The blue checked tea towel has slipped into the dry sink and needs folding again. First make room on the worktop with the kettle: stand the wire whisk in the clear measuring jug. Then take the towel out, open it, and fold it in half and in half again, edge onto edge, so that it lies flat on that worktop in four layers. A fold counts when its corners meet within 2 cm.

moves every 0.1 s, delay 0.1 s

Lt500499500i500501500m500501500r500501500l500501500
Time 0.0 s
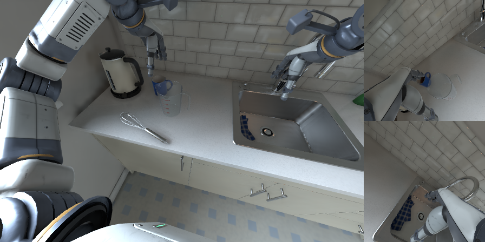C550 R578556332500600499526501597096t515488623i521606624m504606625r487607622l472604602e601546262 L479549353500600500474499403096t515512623i521394624m504394625r487393622l472396602e420537305 E514550

L498504495500501500500t500489501i500512501m500512500r500512500l500509505
L496510488500502500500i500513501l500508504
L493518480500504500500t500485501i500514501m500512500r500512500
L490525472500506500500t500487500i500512500m500512500r500512500l501510504
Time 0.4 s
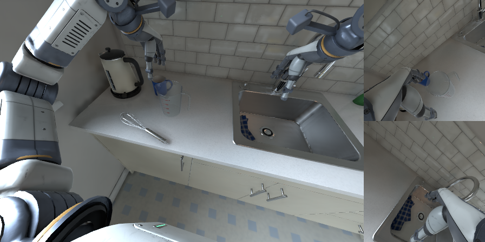C550 R578556332500600499526501597096t515488623i521606624m504606625r487607622l472604602e601546262 L478552349500600500472500404082t515502624i521406625m504404625r488404622l472404606e418538303 E514550

L488530467500507500500t500487500i500512500m500512500r500512500l500513502
L488532465500507500500t500488500i500510500m500512500r500512500l500513501
L489535468500507500500t500498500i500499500m500501500r500506500l500505500
L490538473499507499500t500487499i500505500m500503500r500506500l500502499
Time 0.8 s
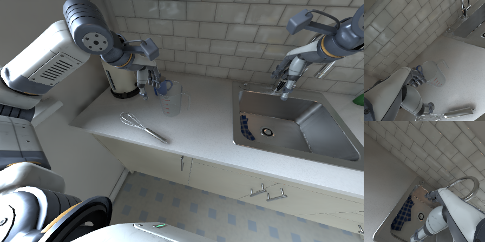C550 R578556332500600499526501597096t515488623i521606624m504606625r487607622l472604602e601546262 L473566335500600501462501407053t515487624i521420626m504418625r488418622l473419609e406544294 E514550

L492542479499507500500t500497500i500504500m500505500l500501500
L493546484500507500500t500497500i500504500m500505500
L495546489500506500500t500498500i500503500m500502500
L496546492500506500500t500501500i500501500m500501500
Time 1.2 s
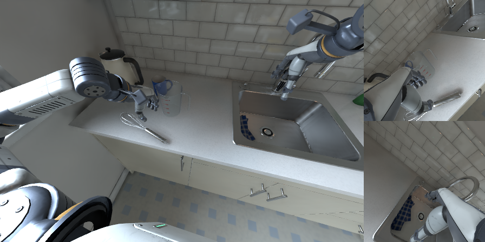C550 R578556332500600499526501597096t515488623i521606624m504606625r487607622l472604602e601546262 L469585326500600500453500412045t515482624i521423626m504422625r488422622l473420609e396548280 E514550

L497539495500505500500
L498528496500504500500
L499516498m500501500
L499506499
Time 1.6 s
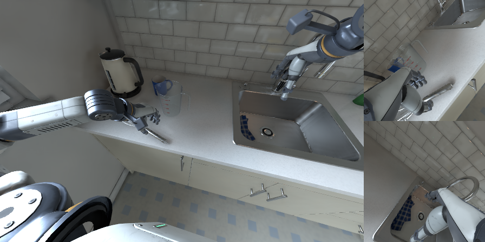C550 R578556332500600499526501597096t515488623i521606624m504606625r487607622l472604602e601546262 L468600324500600500447500415045t515483624i521424626m504423625r488422622l473420609e393549274 E514550

hold
hold
L500501501t500499500i500502500m500501500r500501500l500501500
L500508501t500496500i500503500r500503500l500503500
L500516502t501487498i500508499m500504499
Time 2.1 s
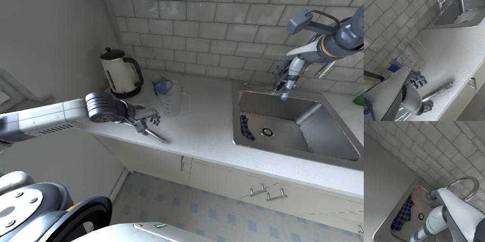C550 R578556332500600499526501597096t515488623i521606624m504606625r487607622l472604602e601546262 L468601324500600500447500415044t515483624i521424626m504423625r488422622l473420609e393549274 E514550

L500521502t500495499i500503499m500502499
L499524502499500500500t500502500i500499500m500501500
L500522502
L500518502
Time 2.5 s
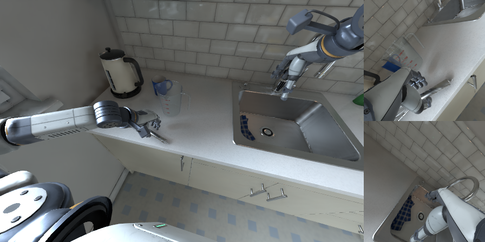C550 R578556332500600499526501597096t515488623i521606624m504606625r487607622l472604602e601546262 L468609324500600500447500415034t515476623i521429625m504426625r488425622l473423609e394551275 E514550

L500510501i500499500
hold
hold
Li500499500
L500502500
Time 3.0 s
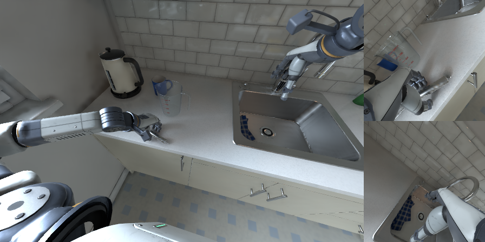C550 R578556332500600499526501597096t515488623i521606624m504606625r487607622l472604602e601546262 L468614325500600500447500415040t515480624i521426625m504425625r488425622l473423609e394553276 E514550

L500505500
L500500500
hold
Li500499500
hold
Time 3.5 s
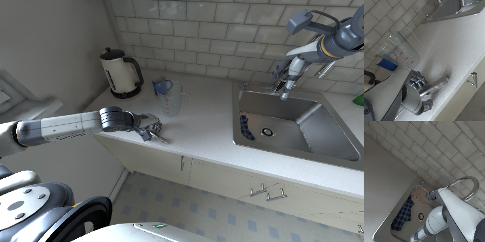C550 R578556332500600499526501597096t515488623i521606624m504606625r487607622l472604602e601546261 L468614325500600499447500415040t515481624i521426625m504425625r488425622l473423609e394553276 E514550

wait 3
L499502500i500501500
L499504500
L500500500
hold
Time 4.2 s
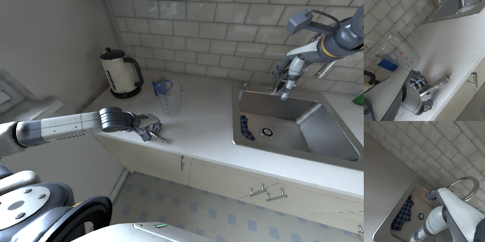C550 R578556332500600499526501597096t515488623i521606624m504606625r487607622l472604602e601546262 L468614325500600500447500415040t515481624i521426625m504426625r488425622l473423609e394553276 E514550

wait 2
Li500499500
hold
Li500501500m500501500r500501500l500501500
L499499500t500496500i500502500r500503500l500503500
L499496500t501488498i500506499m500503499r500506500l500506500
L500496500t501480496i500510498m500505499
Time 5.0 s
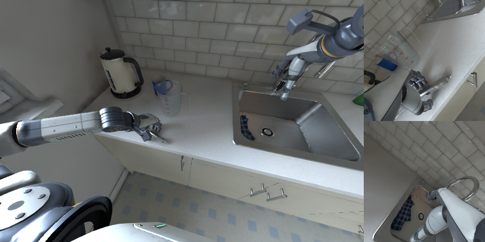C550 R578556332500600499526501597096t515488623i521606624m504606625r487607622l472604602e601546262 L468614325500600499447499415039t515480624i521427625m504426625r488426622l473424609e394553275 E514550

Lt501480495i500511498m500506499r500505500l500505500
Lt499507502i500501501m500503501r500505500l500505500
Li500495501m500503501r500505500l500505500
Lm500503501r500505500l500505500
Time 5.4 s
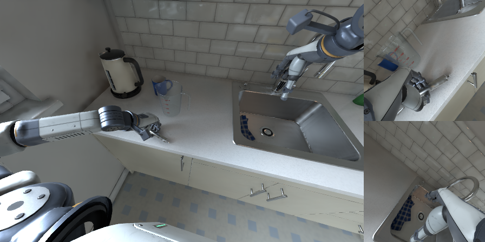C550 R578556332500600499526501597096t515488623i521606624m504606625r487607622l472604602e601546262 L468613325500600499447500415018t516465622i521433624m504432624r488432622l472431609e394552275 E514550

L500500500m500505500r500505500l500505500
Lm500505500r500505500l500505500
Li500499500m500505500r500505500l500505500
Lm500505500r500505500l500505500
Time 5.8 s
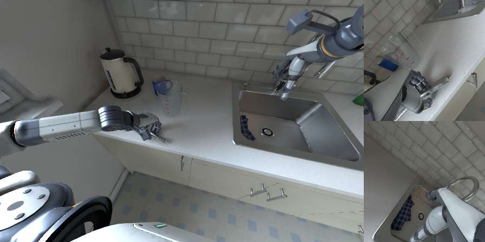C550 R578556332500600499526501597096t515488623i521606624m504606625r487607622l472604602e601546262 L468613325500600499447500415030t515477625i521429625m504437625r488439622l472438609e394552275 E514550

Lm500505500r500505500l500506500
Li500499500m500505500r500506500l500506500
Lm500505500r500506500l500505500
Lm500505500
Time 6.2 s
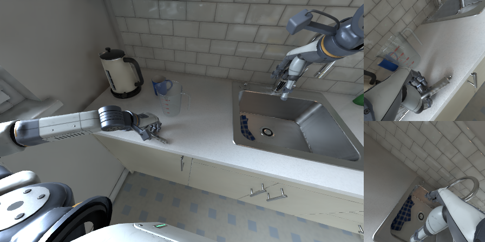C550 R578556332500600499526501597096t515488623i521606624m504606625r487607622l472604602e601546262 L468613325500600499447500415028t515478625i521428625m504442625r488445622l472444609e394552275 E514550

Lm500505500r500501499
Lt500492499i500501500m500501499r500493499l501493500
Lt501484497i500505499m500502498
Lt502477494i500509498m500504497
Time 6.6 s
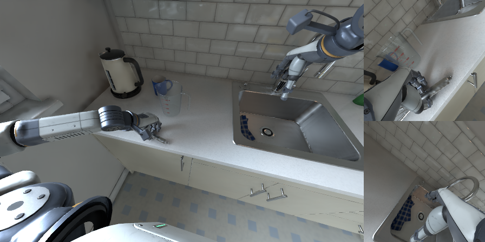C550 R578556332500600499526501597096t515488623i521606624m504606625r487607622l472604602e601546262 L468613325500600499447500415026t515478625i521427625m504447626r487447621l472446609e394552275 E514550

Lt502480494i500509498m500508496r500499500l500497500
Lt500484495i500508498m501513494r500502499l500501500
Lt498486496i500507499m501516493
Lt497486496l500502500
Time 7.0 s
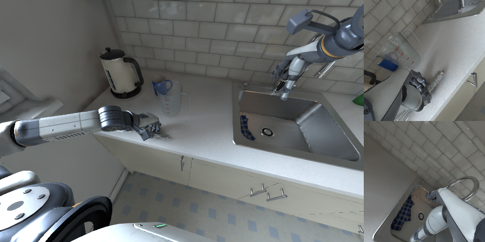C550 R578556332500600499526501597096t515488623i521606624m504606625r487607622l472604602e601546262 L468613325500600499447500415015t518468623i521434624m503442626r487442621l473439609e394552275 E514550

hold
Lt497484495
L500492500
L500481501501500500500
